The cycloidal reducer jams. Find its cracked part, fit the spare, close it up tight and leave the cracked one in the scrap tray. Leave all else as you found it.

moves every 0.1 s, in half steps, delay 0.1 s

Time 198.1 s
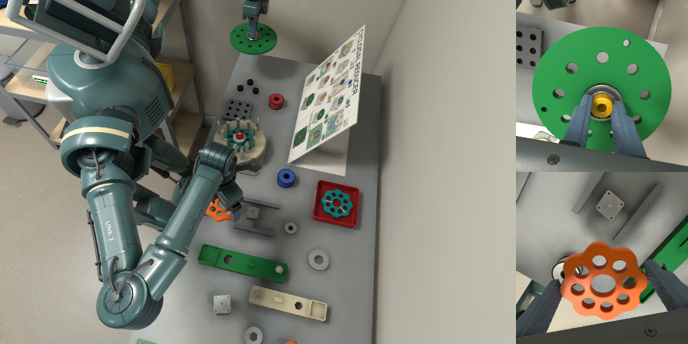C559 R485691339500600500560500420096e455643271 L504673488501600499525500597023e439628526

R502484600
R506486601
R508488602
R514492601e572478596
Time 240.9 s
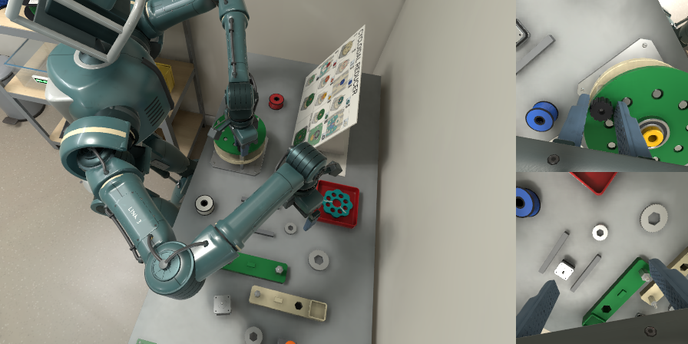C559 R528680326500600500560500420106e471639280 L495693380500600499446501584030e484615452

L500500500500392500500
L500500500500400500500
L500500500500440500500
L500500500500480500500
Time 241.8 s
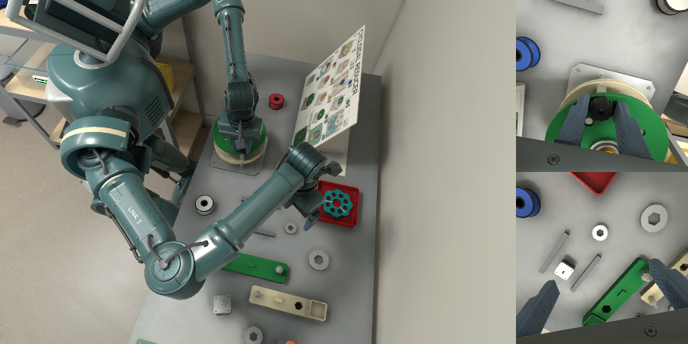C559 R528679326500600500560500420106e471639280 L495693380500600499402500520030e481608448

L498500500500502500500
L498500500500508500500
L498500500500546500500e505508505
L500500500500588500500
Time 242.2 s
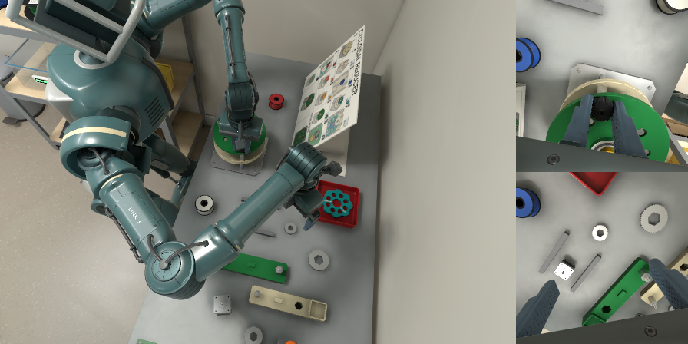C559 R528680326500600500560500420106e471639280 L495693380500600499403500522023e481609448

L500500500500604500500
L500500500500606500500e514526513
L500500500500608500500
L500500500500608500500
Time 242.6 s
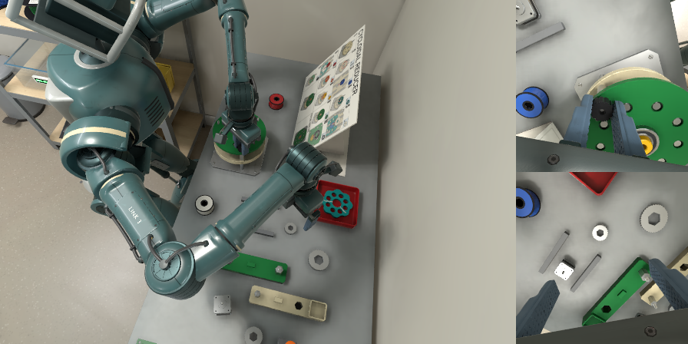C559 R528680326500600500560500420106e470639280 L495693380500600499442501582023e484614451

L500500500502608500500e511524506
L500500500502608500500
L500500500502608500500e509522506
L500500500502608500500
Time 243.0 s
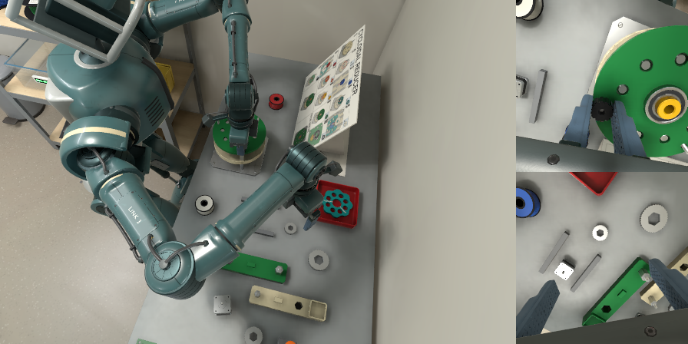C559 R528679326500600500560500420106e471639280 L495693380500600499521501598023e487620454

L500500500502608500500e507520504
L500500500500606500500
L500500500500606500500
L500500500502608500500e504516501
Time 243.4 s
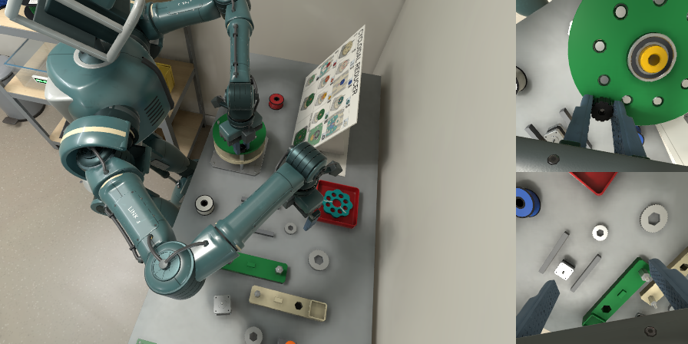C559 R528679326500600500560500420106e470638280 L495693380500600499586501551023e488625455

L500500500500608498500
L500500500500608500500
L500500500500608500500e504514503
L500500500500608500500
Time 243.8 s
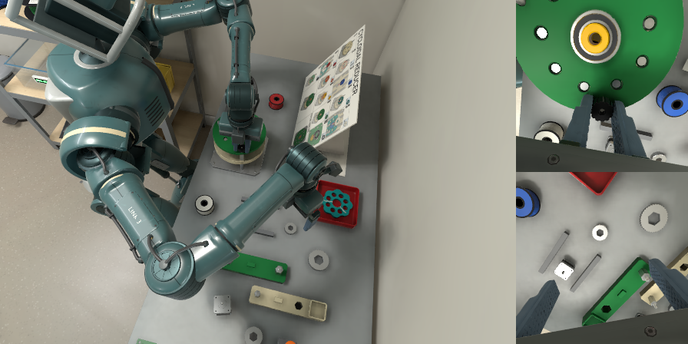C559 R528680326500600500560500420106e470639280 L495693380500600499596500471023e490630455

L500500500500606500500
L500500500500606500500e502510500
L498500500500608500500
L498500500500608500500
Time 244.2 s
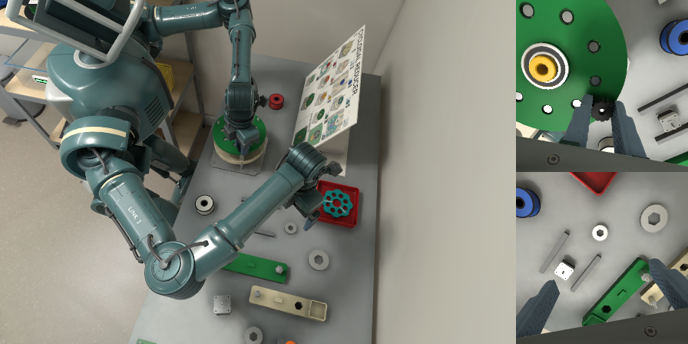C559 R528680326500600500560500420106e470639280 L495693380500600499544499410023e490632456

L498500500500608500500e502510500
L498500500500610500500
L500502500500610500500
L500502500500610500500e502510502
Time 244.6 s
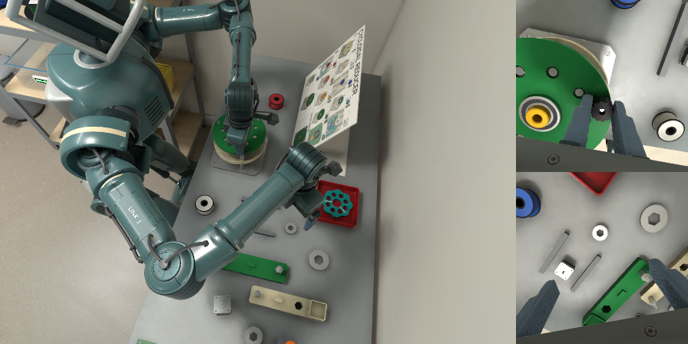C559 R528679326500600500560500420106e471639280 L495693380500600499465499406023e491635456

L500502500500612500500
L500500500500604500500
L500500500500564500500
L500500500500526500500
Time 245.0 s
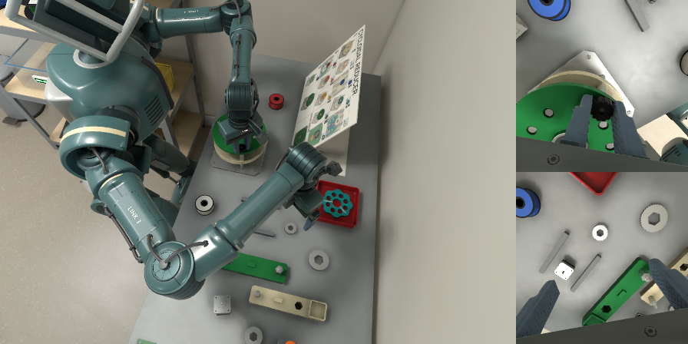C559 R528679326500600500560500420106e470638280 L495693380500600499408500460024e491638456

hold
hold
L500500500500500500513
hold
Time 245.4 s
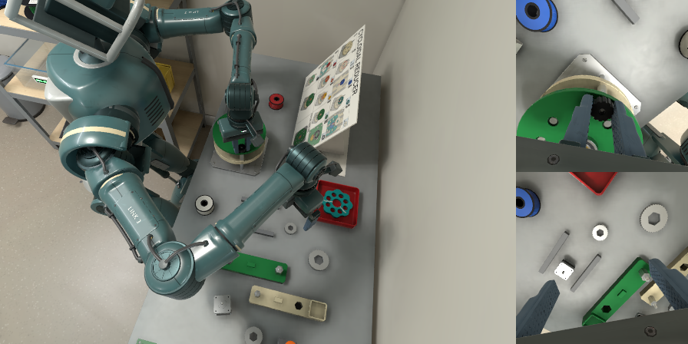C559 R528679326500600500560500420106e470638280 L495693380500600499405500470023e491638456

hold
hold
hold
hold
L500476500500498500508
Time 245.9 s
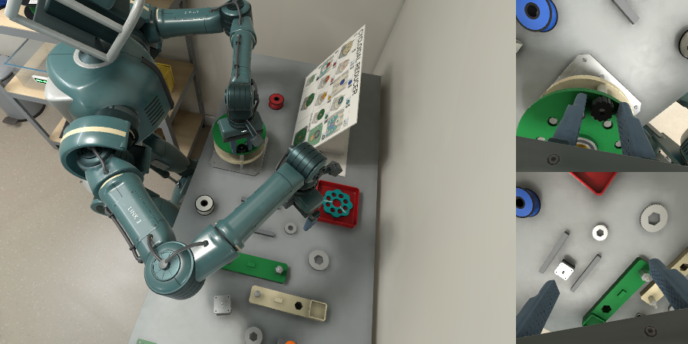C559 R528679326500600500560500420106e470638280 L495693380500600499405500470036e491638456

L499456506500492500500e495468505
L498466532500480500500e494472529
L498488561500468500500
L499498575500464500500
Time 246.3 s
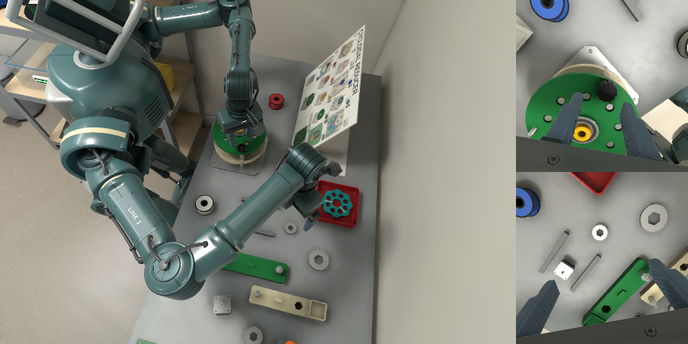C559 R528680326500600500560500420106e471639280 L494687385500600499408500460044e490634459

L497500577500464500500
L495500576500464500500
L497500577502464500500
L499500577502466502500e476498571
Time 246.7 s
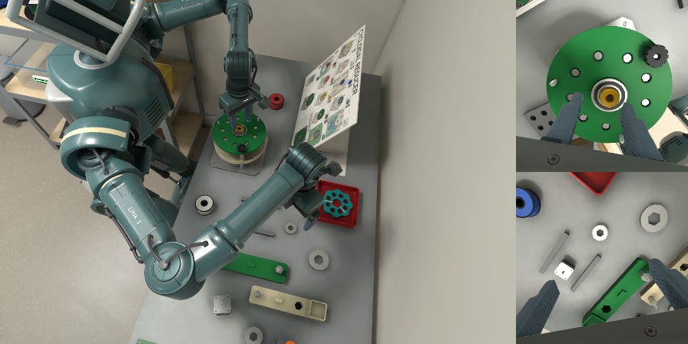C559 R528679326500600500560500420106e470639280 L494687402501600499423500436044e488634476

L497500577500466502500e469494571
L497502575500464500500
L497502575502464500500
L497504575502464500500
